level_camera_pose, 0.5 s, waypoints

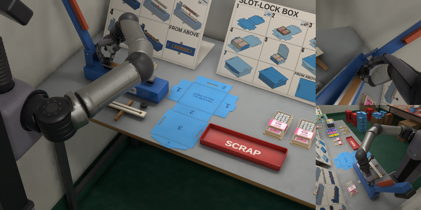R -217 1144 1536, 0 100 -1, -88 1 47, 17, tips 13 25 104, 21 54 105, 6 55 105, -8 36 47. Camera 1239, -2 67 75, 100 3 0
R446786634500600499412501547017t500500500i500500500m500500500r500500500

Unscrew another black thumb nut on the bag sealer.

R445786634500600500404500473002t505535482i497483494m498486492
